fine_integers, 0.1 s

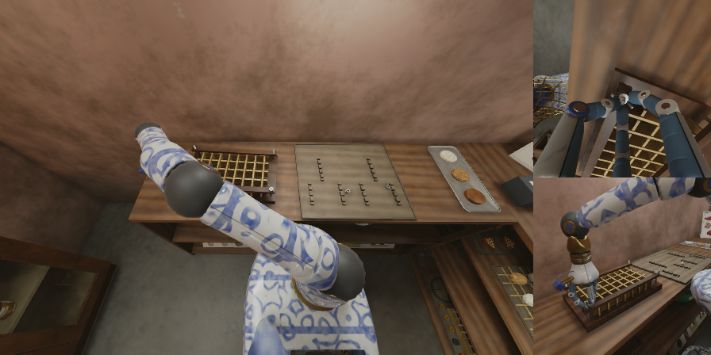R 396 481 94, 0 0 -100, 98 -21 0, 9, tips 0 -11 144, 20 7 148, -4 3 141. Base. Head 0 57. Camera 10 151 728, 54 0 -84, 0 -100 0
39645,48095,9410,-24444,-19693,45,884,0,-1114,14386,1985,700,14806,-412,297,14115,0,0,0,16,9993

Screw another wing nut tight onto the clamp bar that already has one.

40199,48294,10190,-19228,-24850,-14,1238,0,-1218,14389,2297,700,14807,-610,451,14113,0,-1,0,29,9988
